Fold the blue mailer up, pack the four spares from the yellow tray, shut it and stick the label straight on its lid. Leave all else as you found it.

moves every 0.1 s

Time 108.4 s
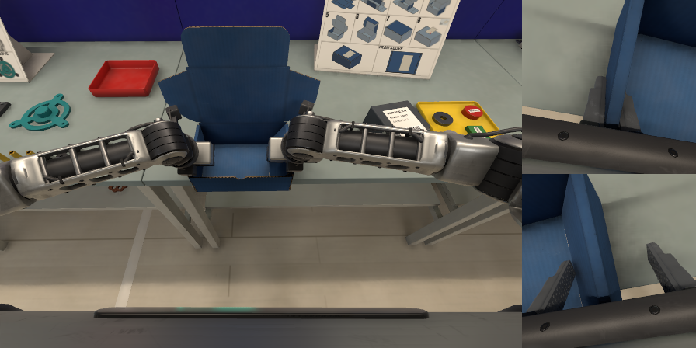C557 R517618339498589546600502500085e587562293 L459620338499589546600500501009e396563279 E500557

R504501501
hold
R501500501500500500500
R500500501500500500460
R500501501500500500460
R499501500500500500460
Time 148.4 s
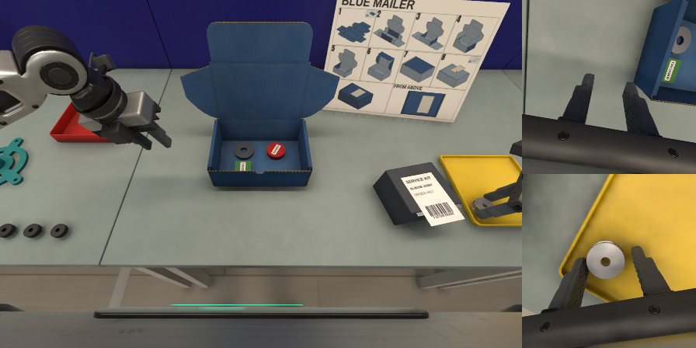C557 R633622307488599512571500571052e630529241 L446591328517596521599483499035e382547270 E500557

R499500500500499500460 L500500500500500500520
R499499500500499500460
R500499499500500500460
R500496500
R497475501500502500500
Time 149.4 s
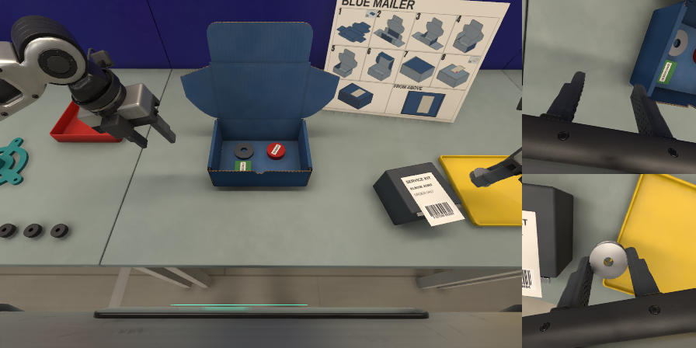C557 R618602316493599515588499548039e630525239 L446588330520597516597479508055e383548271 E500557

R461487528500523500500 L504483513486484490500
R461486528500523501500e497515528 L504483512485484490500
R459486527500522501500 L504484512485483491500
R458486526500522500500 L504483512486483491500
R452490521500518500500 L504483512486484490500
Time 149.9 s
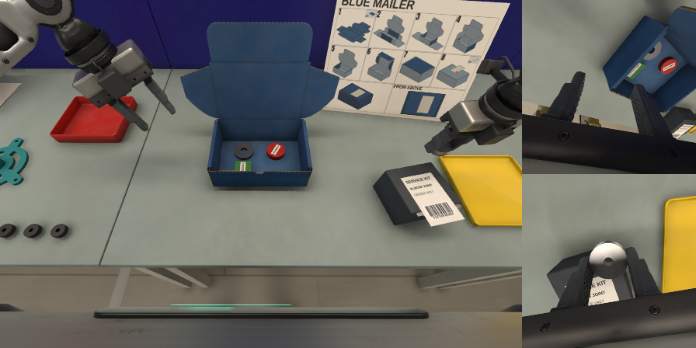C557 R595594331499599517600499508039e627534255 L448579336536593498584469545055e388547280 E500557

R447493515500512500500 L505482513486484490500
R444497508500506500500 L505483514486483490500
R443500503 L506483514486483491500
R443501501e480512532 L507483515486484491500
R443501502e476511534 L509482517486484490500
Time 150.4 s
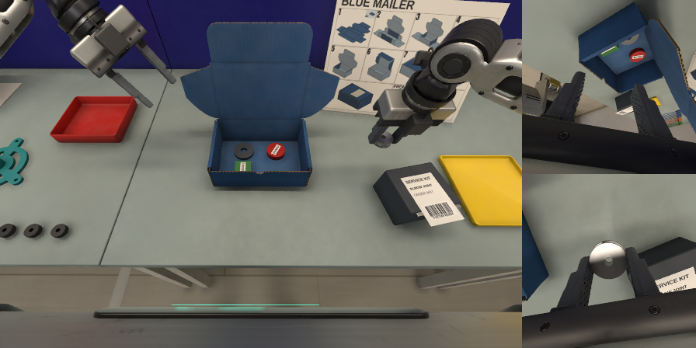C557 R564594334501599517600499500039e617542274 L452570345555583487558473576055e394546287 E500557

R443500501e473510534 L510482518486483490500
R442499499500500501500 L511483518486483491500
R441500499 L513482519486483491500
R440503498 L515482521486483490500
R440505497 L515481523486483490500
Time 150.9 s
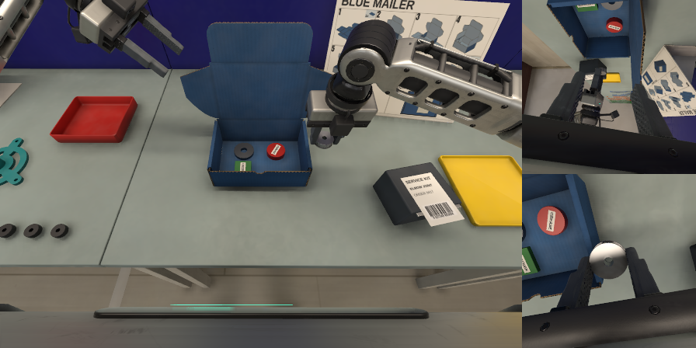C557 R534594334500599517600500500039e598549292 L458560354572569487529487595055e402544294 E500557

R442509496 L515481523486484490500
R451524498 L517483523486484490500
R462538500e468516508 L520487522487484491500
R477543500 L525498514492489494500
R489541500 L528509506497495498500
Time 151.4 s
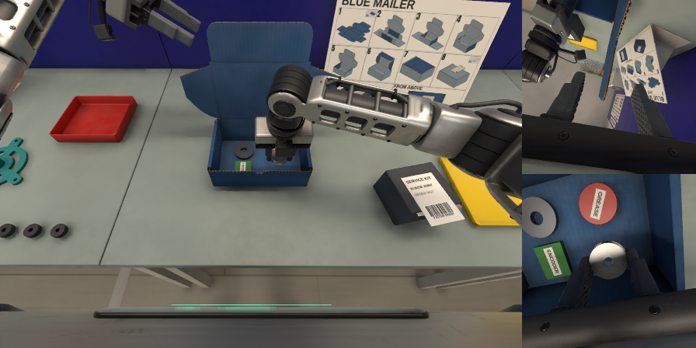C557 R511609333501599517600499500039e579557299 L468553366585553494502508600055e411543300 E500557

R497536500 L529516501
R500529501 L527517499
R501520501 L520513498500500499500
R501512501 L514508498e503504500
L507504499500500500500e500499500
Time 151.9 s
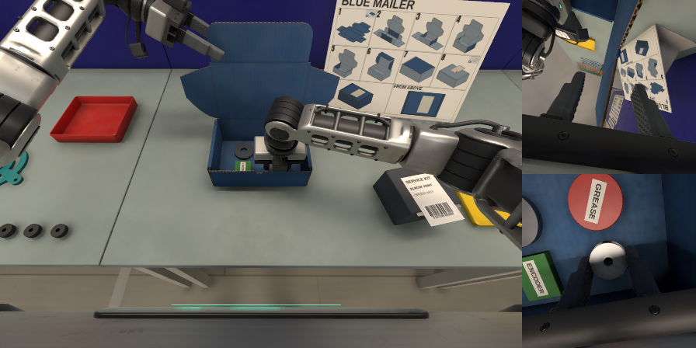C557 R510623334500599517600500500039e576563297 L481561365585552495501509600055e415548301 E500557

hold
hold
hold
R500501500500500500514 L500500505497500500460
L500501509495501500460
R501502500 L501501506497501500460
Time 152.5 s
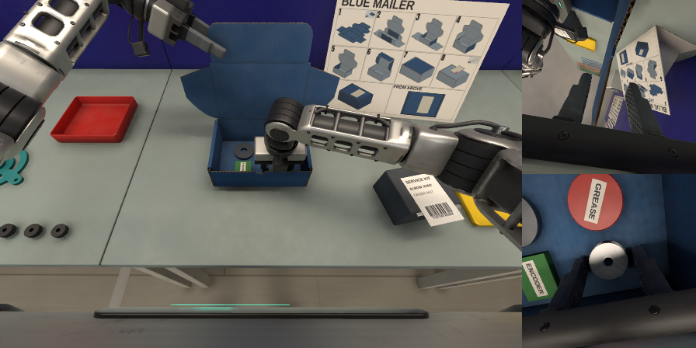C557 R510623333500599517600500500053e576563297 L481561368585552492501513599026e418546303 E500557

R501503500500501500500 L500500502499500500474
R500504499
R500506499 L499500500501500500500
L500501498508500500500
L500501497515500500500
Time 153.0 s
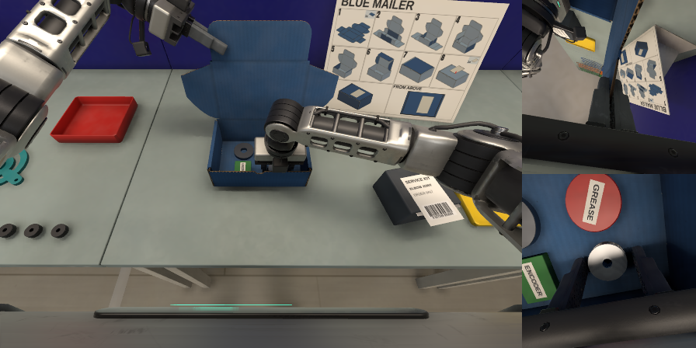C557 R510624334500598518600500499053e576563297 L481561368585553495501509600002e417547302 E500557

L500501496520500500500
L500501495524501500500
L500502495526501500500
L499503495526500500500
L499503496526500499500
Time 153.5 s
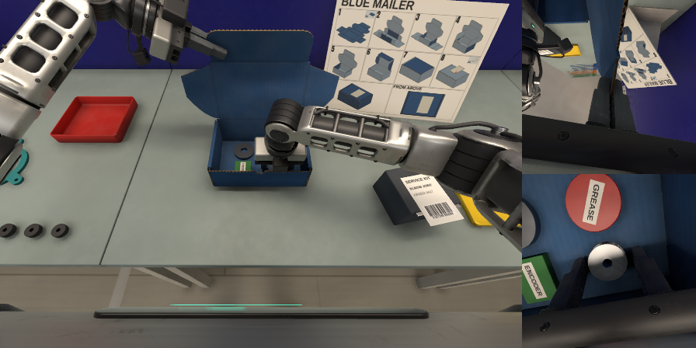C557 R510624334500598518600500499053e576563297 L482561365585551515501471596002e406556292 E500557

L499504497526501499500
L499504498526501499500
R500506499 L499504498526501499500
L499505498526501499500
L499505498525501499500e494516480
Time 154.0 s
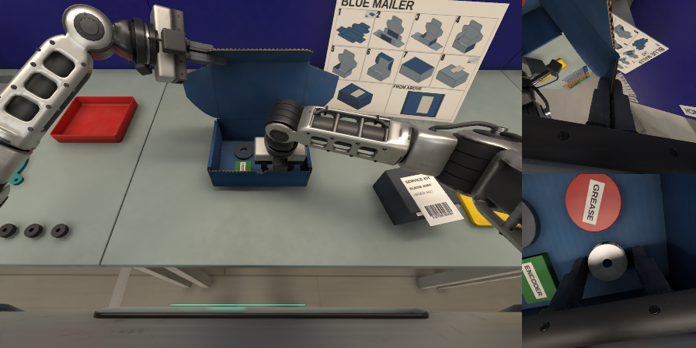C557 R510624334500598518600500499053e576563297 L481563362585536539501426568002e400565281 E500557

L499506499525501499500e496516481
L499506499525501499500
L499507499525501499500
L499507499525501499500
L499507500525501500500
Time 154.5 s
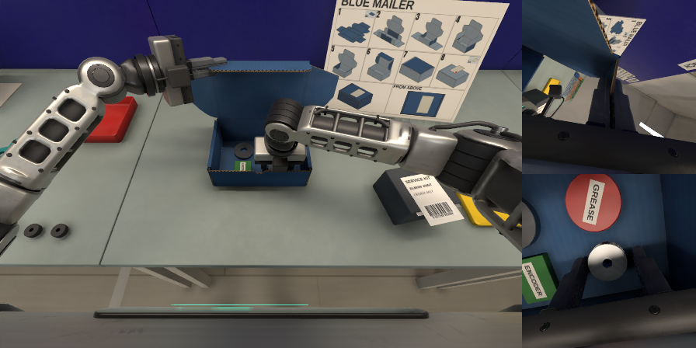C557 R510623334500598518600500499053e576563297 L481565361585516550500405530002e401575271 E500557

L499507500525500500500
L499507501524500500500
L499507502522500500500
L499506502520500499500
L500506502516499499500
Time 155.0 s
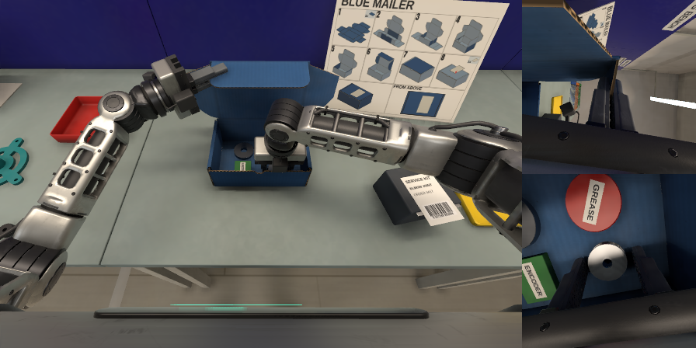C557 R510623334500598518600500499053e576563297 L481568360586491551500402482002e414587265 E500557

L500504502509499500500
hold
hold
L500502502500499499540
L500502502500499499540
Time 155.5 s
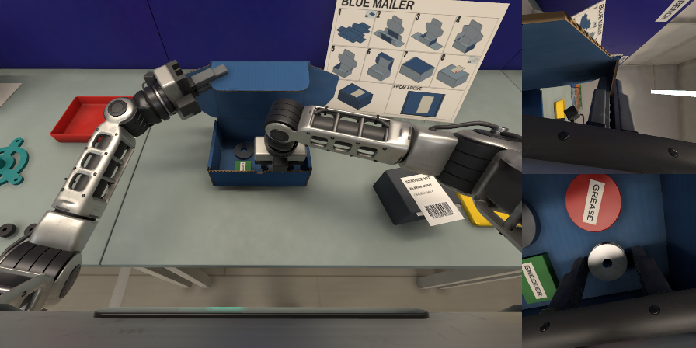C557 R510623334500598518600500499053e576563297 L481568360586486550500403474010e417589264 E500557

L500502502500499500540
L500501501500499500519
hold
hold
L498502500498500500500
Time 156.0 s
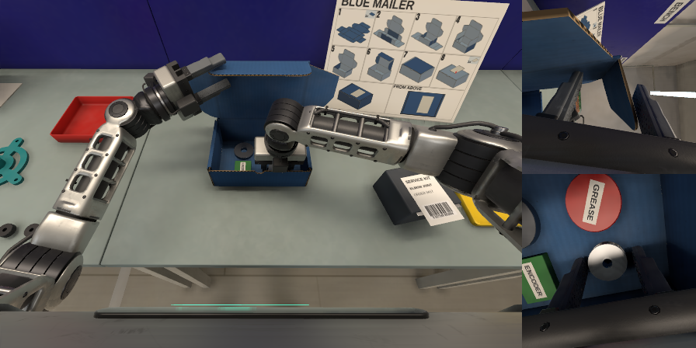C557 R510623334500598518600500499053e576563297 L481568360585486551500403474060e417589264 E500557

L485501492493500500500
L470499484488501502500
L465497484492503508500
R500504499 L469495489500506514500
R500490499 L477494496507508517500
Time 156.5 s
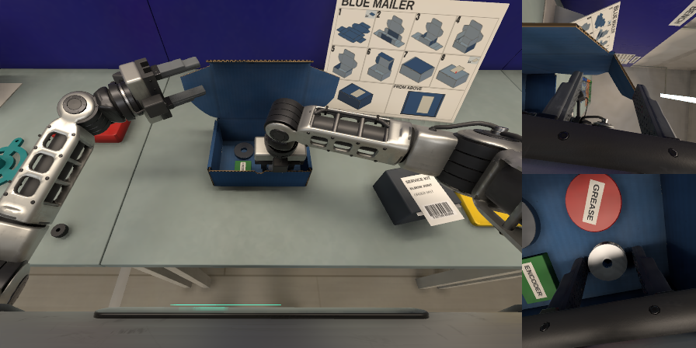C557 R510623334500598518600500499053e576563297 L468567354588502548511402484060e402582259 E500557

R500473500500500500500 L484494501511509518500
R503456500503500500500e508480508 L488494503512509519500
R509448497505499500500 L489495504513509519500
R521451495505493501500 L490495505513509519500
R534460495504487502500 L490495506512509519500
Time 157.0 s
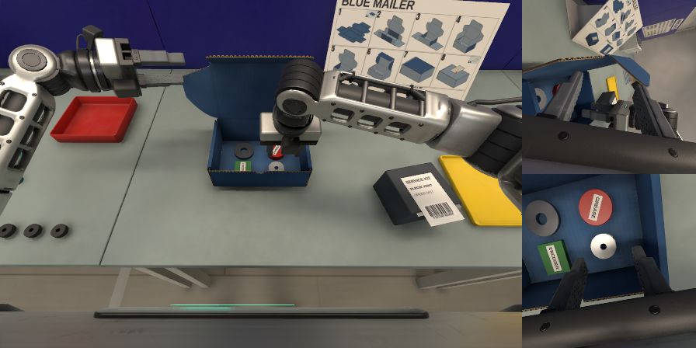C557 R515601332499597523600500504053e584554298 L460564355590524536539417459060e396572268 E500557

R545472495503482503500 L491495506512510519500
R551482495502479503500 L491496506512511518500
R548484500502477503500 L492498507512512517500
R540482507502477503500 L493499507511513516500
R529479516503477504500 L495501507510515516500
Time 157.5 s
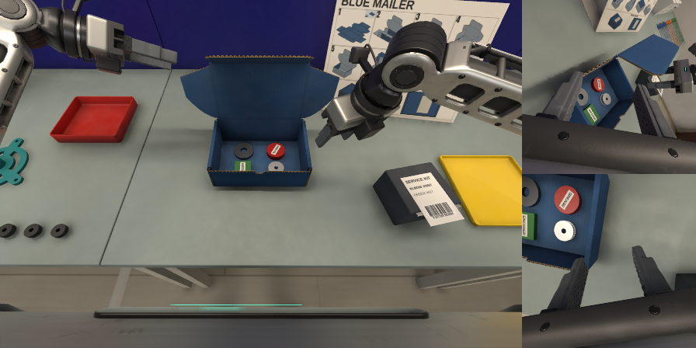C557 R539589332483595525591505542053e610544282 L455563359585547525550445433060e396562279 E500557

R521477523503476504500 L496502507509516516500
R516476527503476503500 L498504506508517515500
R514475527504476503500 L498505506507518514500
R513475526504476503500 L499506506507519513500
R512477526503476503500 L500506506506520513500
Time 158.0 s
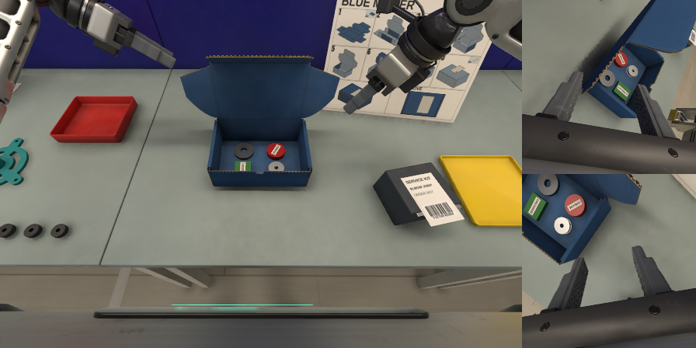C557 R549575346466592519562507578053e613539281 L454565362574567506535470411060e403552292 E500557

R506481526502477504500 L500508507506520513500
R500487526501477505500 L501509507506519513500
R494493525500477505500 L503511506505519513500
R489498523499477505500e468494530 L505514505505519512500
R485504521498477506500 L509520502504513508500
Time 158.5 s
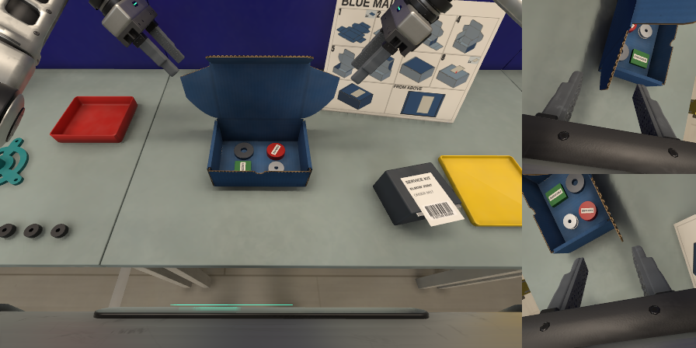C557 R548569360452588501521511597053e600537294 L455571365555583489504484401060e415542302 E500557

R483510518498480506500 L513525498502506504500
R482519509499488503500 L511521497
R483524501500495500500 L507513498
R489520498 L504506499
R493513499
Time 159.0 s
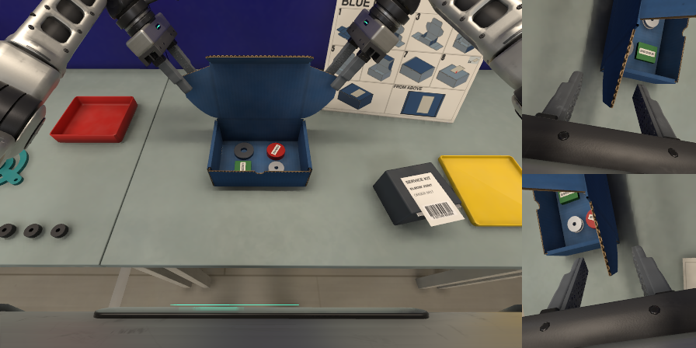C557 R539578364449585488500514599053e587539302 L460580365551585488499486401060e417546302 E500557

R497507499 L500500500
hold
hold
hold
hold
R500500501501500501460 L500500499500500500460
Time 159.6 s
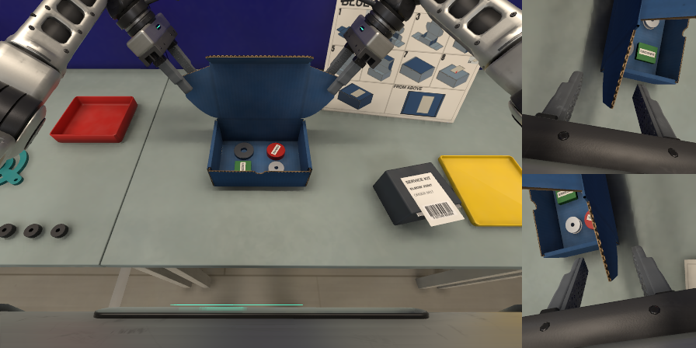C557 R538580363449585488500514599053e588540301 L460580365551585488499486401060e417546302 E500557

R499500502501500501460 L500500499501500500460
R499500501500500500464 L500501499501500500460
L499501500500499500480
hold
R500500499500501500500 L500500499500498500500
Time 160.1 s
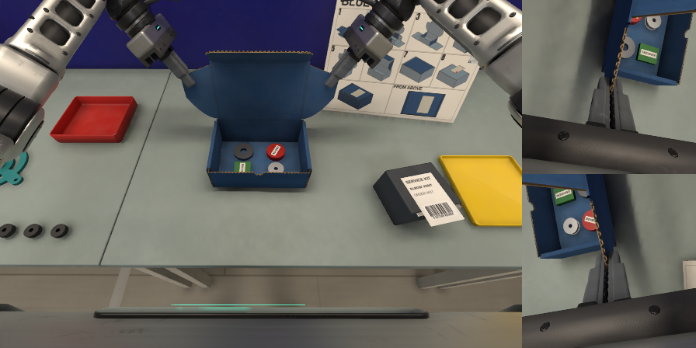C557 R538580364448585489500513599002e587540302 L460580364551585489500487401002e416547302 E500557

R500500495502509499500 L500499495502491501500e483507490
R499500490503518498500 L501499491503483502500
R498499486503522497500 L501499488503478502500
R497500486503522498500e528501479 L503499487503478502500
R496500487503521499500 L504499487503478501500
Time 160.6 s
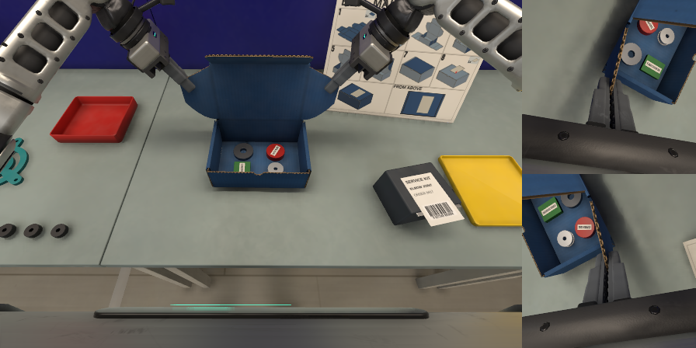C557 R537579359451587510532506595002e601543292 L460579359549587509530493405002e404554292 E500557

R496500487503521499500 L505499487503478501500
R495501488503522499500 L506500488503478501500
R495501488503522499500 L506500489503478501500
R493501489503522500500 L506500489503479500500
R492502490503522500500 L506501489503479500500
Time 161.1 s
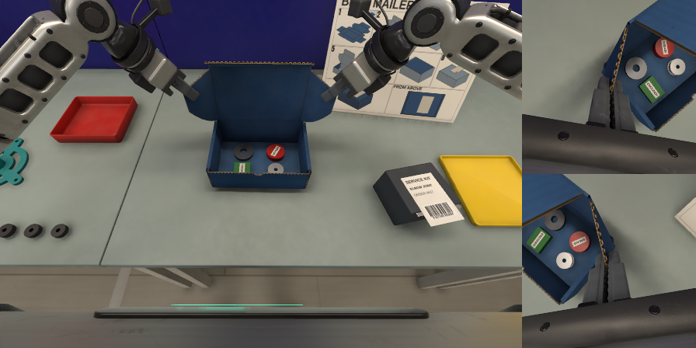C557 R535580352462586535568499573002e608543285 L463579353538586534567500426002e397558284 E500557

R492502491503522500500 L507501490503478500500
R492502491503521501500 L508501491503478499500
R491502492503521501500 L509501492503479499500
R490502493503522502500 L510501493503479499500
R489503493503521502500 L510502494504479498500
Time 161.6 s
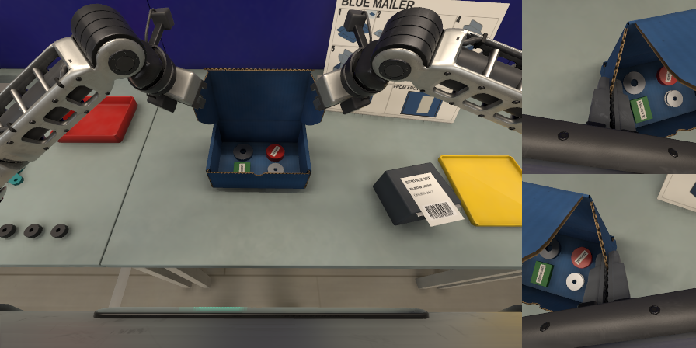C557 R531580348478583552590497542002e605547287 L467580348522583551590503457002e400563283 E500557

R489503493504521502500 L510503494504479498500
R490504493505520503500 L510503493505479498500
R490505492507519503500e481511510 L510505492507480497500
R490506491508519504500 L510506491508481496500
R491508491510518504500 L509507491510483496500
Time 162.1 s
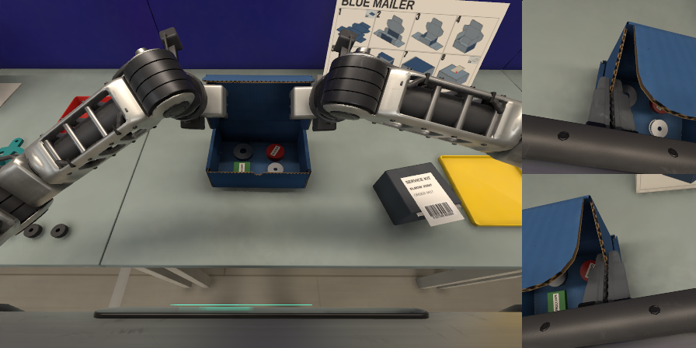C557 R525582343501574567600500499002e595553293 L472582344500574567600500501002e410571284 E500557

R495512490515511503500 L506512489515490498500
R498516488519503501500 L502516486519497499500
R499518487521499500500 L501518486521500500500e485511474
R500519488521498499500 L501519487521501501500
R501520489521498498500e502516486 L500520489521503502500
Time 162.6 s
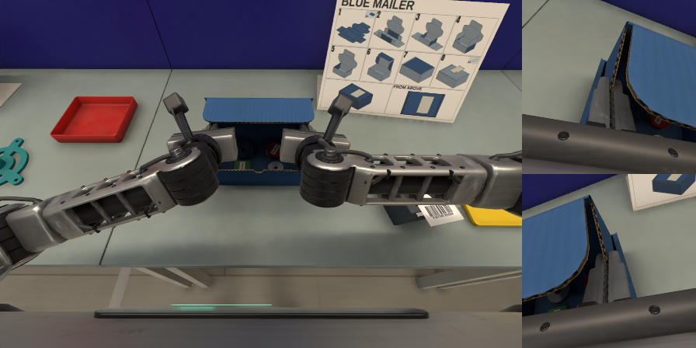C557 R524590337506545589599505491002e593564287 L473590337495545589599494509002e407579272 E500557

R501521489520497498500e500515488 L500520489520503503500
R501519492518497498500e499513490 L500518491518503503500
R500516494515498497500 L500515494515502503500
R500512496510498497500 L501511496510502502500
R499509497507498498500 L501507498507501502500
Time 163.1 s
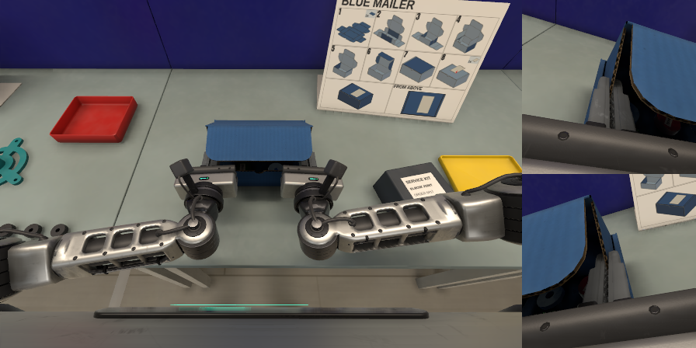C557 R525598333503513599600504496002e592571282 L473598333497514599600496503002e404582263 E500557

R499506498 L501504499503501501500
hold
hold
L501501501499501501540
L501501501499501501540
